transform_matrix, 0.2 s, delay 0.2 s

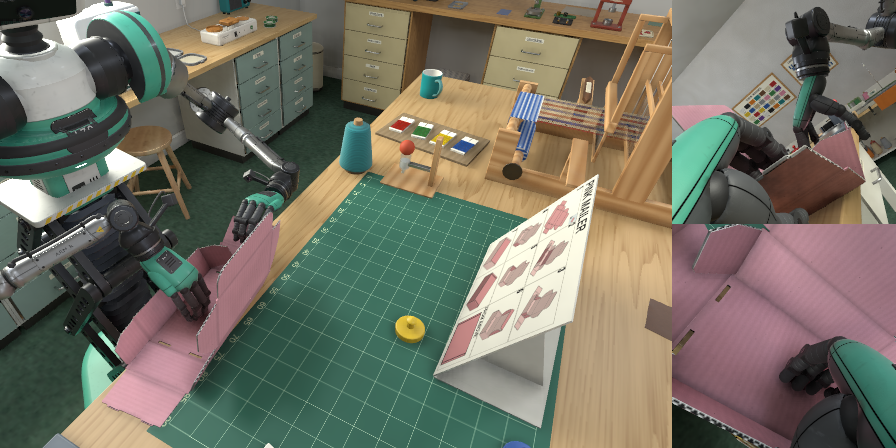R 378 -57 902, -13 -1 -99, 98 15 -13, 69, tips 15 4 124, 20 88 125, 4 88 125, -12 91 121, -27 90 109. L 382 127 935, 16 -77 -62, -12 61 -78, 34, tips 15 -23 125, 21 -71 125, 4 -72 125, -12 -72 122, -28 -74 110. Base. Camera 949 -414 1615, -39 66 -64, 85 53 3
right matrix: -0.151 0.980 -0.131 0.378 0.989 0.150 -0.015 -0.057 0.005 -0.131 -0.991 0.902; gripper: 0.069; thumb: 0.015 0.004 0.124; index: 0.020 0.088 0.125; middle: 0.004 0.088 0.125; ring: -0.012 0.091 0.121; little: -0.027 0.090 0.109
left matrix: -0.981 -0.116 0.158 0.382 -0.196 0.609 -0.769 0.127 -0.007 -0.785 -0.620 0.935; gripper: 0.034; thumb: 0.015 -0.023 0.125; index: 0.021 -0.071 0.125; middle: 0.004 -0.072 0.125; ring: -0.012 -0.072 0.122; little: -0.028 -0.074 0.110
base: 0.000 0.000 0.000

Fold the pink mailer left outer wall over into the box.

right matrix: -0.153 0.973 -0.171 0.376 0.988 0.150 -0.029 -0.058 -0.003 -0.173 -0.985 0.891; gripper: 0.077; thumb: 0.015 0.003 0.125; index: 0.022 0.094 0.125; middle: 0.004 0.095 0.126; little: -0.028 0.092 0.108
left matrix: -0.980 -0.118 0.159 0.384 -0.198 0.610 -0.767 0.126 -0.007 -0.784 -0.621 0.933; gripper: 0.029; thumb: 0.015 -0.027 0.125; index: 0.021 -0.068 0.125; middle: 0.004 -0.069 0.125; ring: -0.012 -0.069 0.122; little: -0.028 -0.072 0.110
